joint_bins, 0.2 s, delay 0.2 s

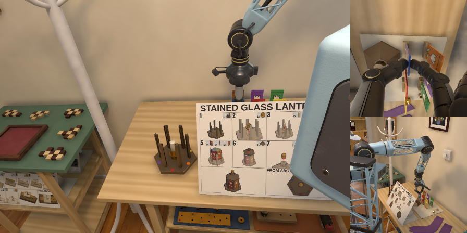R joints 53 83 36 89 93 -35 -98, 684 -336 125, 7 -7 -100, 66 -74 10, 1, tips 0 -13 176, 30 125 157, 0 11 179, -30 125 157. Torso joints 885. Camera 143 308 680, 69 -42 -60, -59 -79 -13

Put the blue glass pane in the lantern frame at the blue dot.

130 122 130 134 130 126 128 1 128 132 126 128 124 131 128 123 126 128 123 131 128
